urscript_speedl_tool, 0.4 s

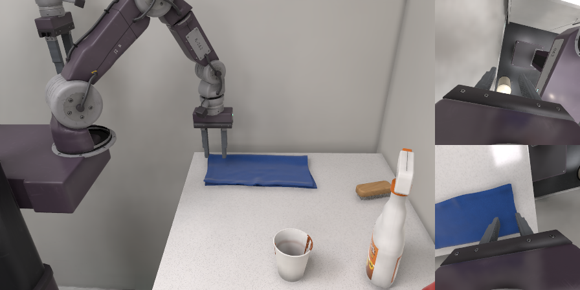R -35 554 926, 0 100 0, -99 0 12, 42. L -458 286 1013, 0 100 0, -13 0 -99, 59. Camera 1529, -3 49 87, 100 5 0

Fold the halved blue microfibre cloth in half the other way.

speedl(in_tool([0.007, 0.005, 0.086, 0.00, 0.00, 0.00]), a=5) # right
rq_move(157) # right
speedl(in_tool([0.000, 0.000, 0.000, 0.00, 0.00, 0.00]), a=5) # left
rq_move(118) # left
